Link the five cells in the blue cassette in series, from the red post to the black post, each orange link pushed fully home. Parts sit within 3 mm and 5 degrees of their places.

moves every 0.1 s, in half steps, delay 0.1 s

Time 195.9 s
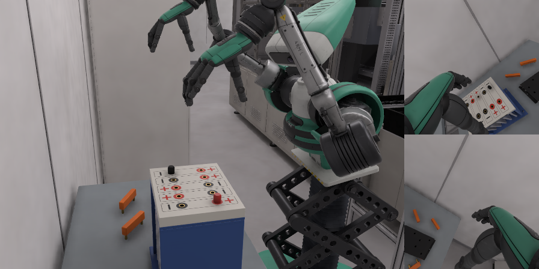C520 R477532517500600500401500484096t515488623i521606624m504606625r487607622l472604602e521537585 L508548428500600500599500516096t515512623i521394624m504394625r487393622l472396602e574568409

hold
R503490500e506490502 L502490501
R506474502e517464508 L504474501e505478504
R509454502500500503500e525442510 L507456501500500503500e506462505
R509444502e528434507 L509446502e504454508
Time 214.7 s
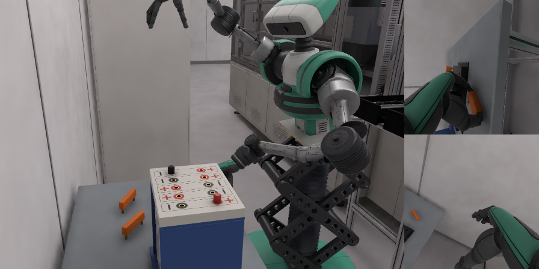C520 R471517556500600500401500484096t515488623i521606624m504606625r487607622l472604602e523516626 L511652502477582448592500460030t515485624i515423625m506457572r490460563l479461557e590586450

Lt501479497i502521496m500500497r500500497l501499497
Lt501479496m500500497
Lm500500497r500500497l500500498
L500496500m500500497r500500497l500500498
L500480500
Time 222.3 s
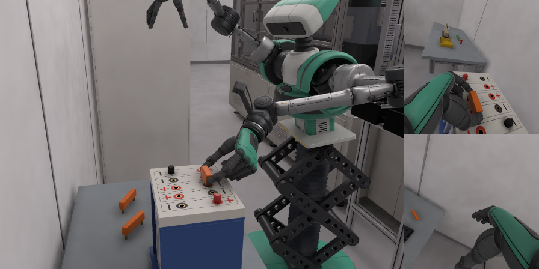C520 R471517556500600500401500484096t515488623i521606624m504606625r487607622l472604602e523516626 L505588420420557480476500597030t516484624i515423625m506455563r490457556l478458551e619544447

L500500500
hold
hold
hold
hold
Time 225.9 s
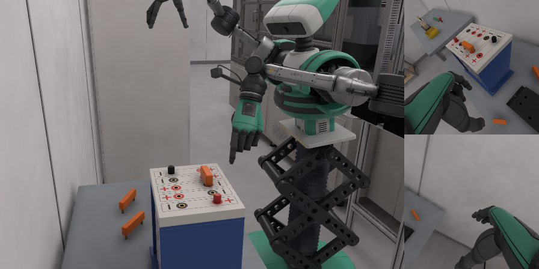C520 R471517556500600500401500484096t515488623i521606624m504606625r487607622l472604602e523516626 L521598464490598517517485597045t515494624i515413626m506456574r490460566l478461559e609552444

L497586552490528484500
L495588545489530488500
L497590536486530492500
L498592524485528496500
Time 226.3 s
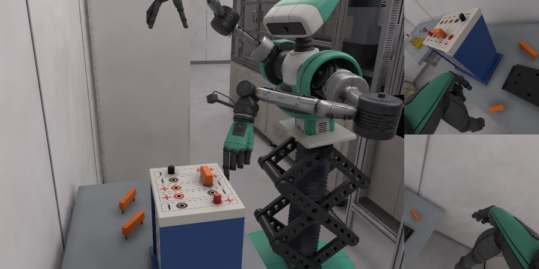C520 R471517556500600500401500484096t515488623i521606624m504606625r487607622l472604602e523516626 L521615471500599510534490593045t515494624i515413626m506456574r490460566l478461559e601564443

L498594519487526500500
L497588513489522501500
L498576509490520503500
L499550504493514505500
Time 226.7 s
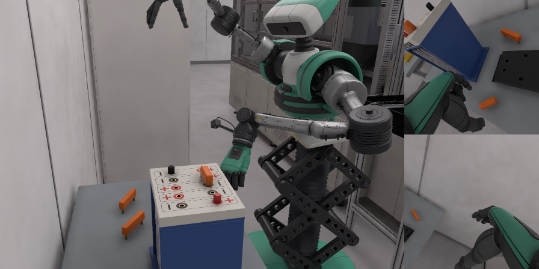C520 R471517556500600500401500484096t515488623i521606624m504606625r487607622l472604602e523516626 L520635474502600501551499586045t515494624i515413626m506456574r490460566l478461559e600572444

L502520501
hold
hold
hold
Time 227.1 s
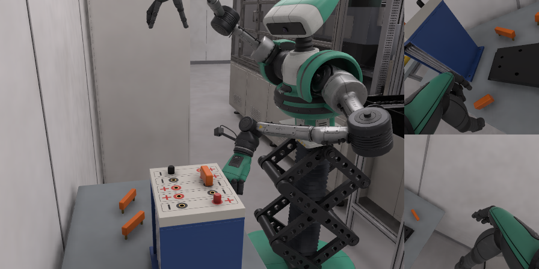C520 R471517556500600500401500484096t515488623i521606624m504606625r487607622l472604602e523516626 L521636474500600500552500585045t515494624i515413626m506456574r490460566l478461559e601572444

Li500499500m500500501
Lt500505501i502494501m499499514
Lt500511500i505489500m499487534
Lt500515499i506488500m499456547
L500500500t500513498i506488498m501446536
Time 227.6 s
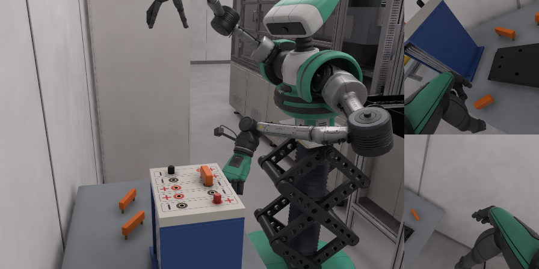C520 R471517556500600500401500484096t515488623i521606624m504606625r487607622l472604602e523516626 L521636474500600500552500585075t515506624i520400626m505433617r490460566l478461559e601572445

Li504492498m501451517
Lm501473503
Lm500488500
hold
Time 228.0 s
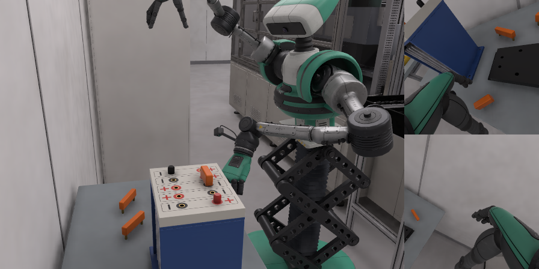C520 R471517556500600500401500484096t515488623i521606624m504606625r487607622l472604602e523516626 L520636474500600500552500585096t515512623i523398625m506395625r490460566l478461559e601572444

Lt500496501i501499500m500501500
L497504500t500489501i501505500m500507500
L493508499t500484501i500510500m500512500
L490512500t500487501i500510500m500512500
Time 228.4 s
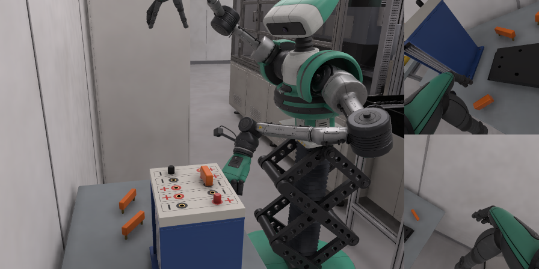C520 R471517556500600500401500484096t515488623i521606624m504606625r487607622l472604602e523516626 L519637474500600500552500585080t515499624i524406626m506403625r490460566l478461559e600573445

L489514501t500488500i500510499m500512500
L492520501t500488500i500510500m500512500
L496528499t500489500i500511500m500512500
L500530500t500489500i500512500m500512500
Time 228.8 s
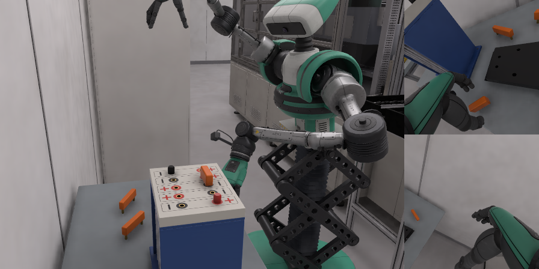C520 R471517556500600500401500484096t515488623i521606624m504606625r487607622l472604602e523516626 L518642474500600500552500585056t515487625i524416626m506416625r490460566l478461559e599577446

L503526500t500492500i500511500m500512500
L502516501t500498500i500501500m500502500
Lt500502500i500501500m500501500
Lt500498500i500503500m500502500
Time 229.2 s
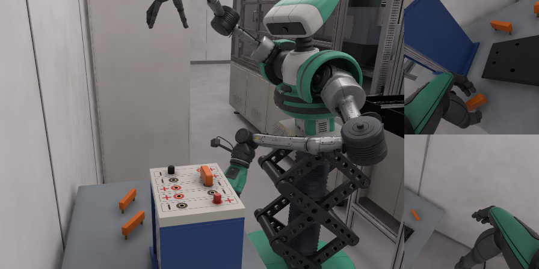C520 R471517556500600500401500484096t515488623i521606624m504606625r487607622l472604602e523516626 L518646474500600500552500585043t515482625i524423626m506423625r490460566l478461559e599579446

Lt500493499i500506499m500506499r500500499
Lt500499500i500501500m500501500r500500501
Lt500497500i500502500m500502500r500500501
Lt501493498i500504499m500504499r500500499l501500499
Lt500497500i500504500m500504500r500500499l501500500
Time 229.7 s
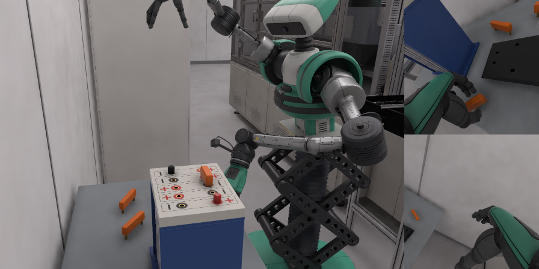C520 R471517556500600500401500484096t515488623i521606624m504606625r487607622l472604602e523516626 L518645474500600500552500585036t515478625i524427625m506427625r490460566l478461559e599578446

Lt500496500i500504500m500505500r500500499
Li500503501m500504501r500500501
Lt500497500i500504500m500504500
Lt500496500i500505500m501505500
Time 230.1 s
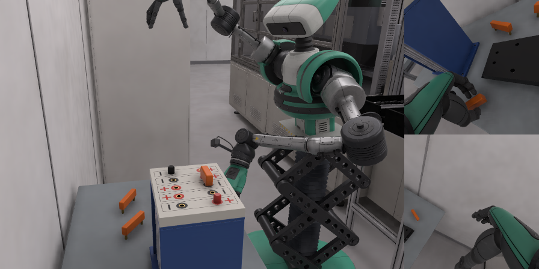C520 R471517556500600500401500484096t515488623i521606624m504606625r487607622l472604602e523516626 L518645474500600500552500585024t515473624i524433625m506434625r490460566l479461559e599578446

Lt500496500i500505500m501505500
Lt500496500i500505500m500505500
Lt500496500i500505500m500505500
Lt500496500i500505500m500505500
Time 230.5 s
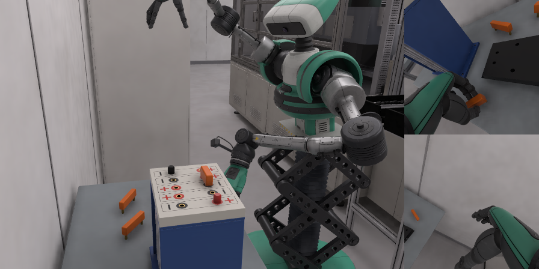C520 R471517556500600500401500484096t515488623i521606624m504606625r487607622l472604602e523516626 L518645474500600500552500585015t515469624i524439625m506439625r490460566l479461559e599578446

Lt500501500i500505500m500501500
Lt500495499i500502499m500502499r500500499
Lt501486496i499505498m499505497r500500497l500500498
Lt502478493i498507497m499509496
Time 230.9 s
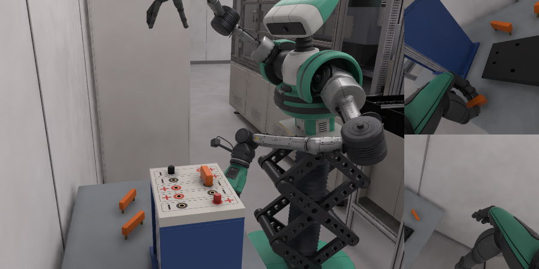C520 R471517556500600500401500484096t515488623i521606624m504606625r487607622l472604602e523516626 L518645474500600500552500585013t515469625i524441626m507441625r490460566l479461559e599578446

Li498508497m499509496r500500497l501500497
Lt502480493i498510497m500510496r500500497
Li499511496r500500497l501500498
Lr500500497l500500498
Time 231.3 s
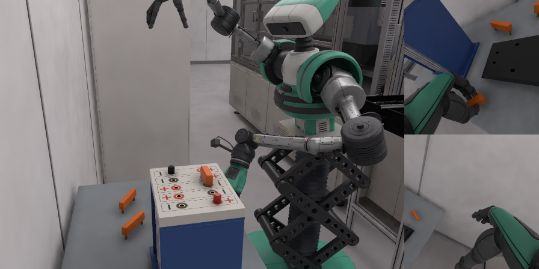C520 R471517556500600500401500484096t515488623i521606624m504606625r487607622l472604602e523516626 L518645474500600500552500585011t515467624i524441626m507441625r490460562l479461556e599578446

Lr500500497l500500498
L502484501
L502466501i497509497r500499497l500499498
L496444499
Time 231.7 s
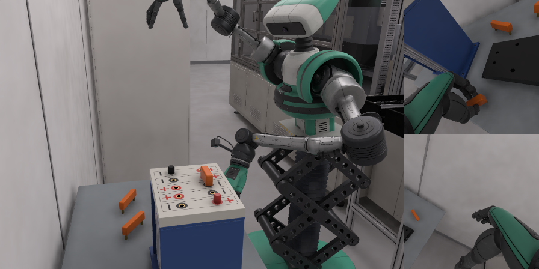C520 R471517556500600500401500484096t515488623i521606624m504606625r487607622l472604602e523516626 L518642474500600500552500585011t515467624i524442625m507441626r490460559l479460554e599577446

L490428497
L485412490500506500500i498510496r499499499l500499498
L481402485500512500500
L478398480500518500500
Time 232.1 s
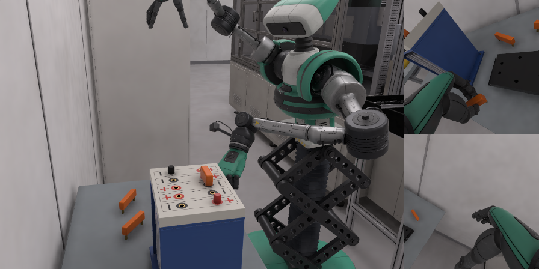C520 R471517556500600500401500484096t515488623i521606624m504606625r487607622l472604602e523516626 L515624472500600500556500583011t515467624i523441625m507441625r490459557l478459551e600570444

L475396477501520498500r500499499
L471396472501520498500
L471398466500520500500
L468404459499520502500
